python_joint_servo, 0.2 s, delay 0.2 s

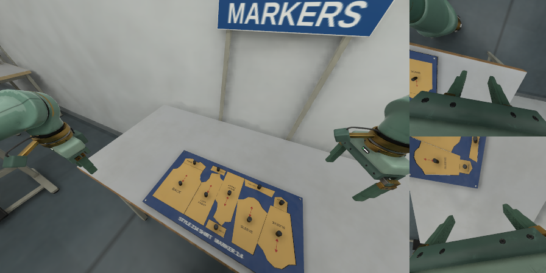R joints 126 84 -112 124 -122 112 -84, 379 -389 181, 0 0 -100, 100 -6 0, 109. L joints 76 75 -62 116 127 -119 53, 423 381 157, 0 0 -100, 44 90 0, 49. Torso joints 283. Base. Camera 171 1 523, 73 1 -68, 1 -100 0
right.servo_j([2.194, 1.467, -1.951, 2.162, -2.134, 1.962, -1.463])
right.gripper.move(0.109)
left.servo_j([1.331, 1.317, -1.090, 2.019, 2.225, -2.084, 0.930])
left.gripper.move(0.049)
torso.move(0.283)
base.move(0.000, 0.000, 0.000)

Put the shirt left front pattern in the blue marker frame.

finish()
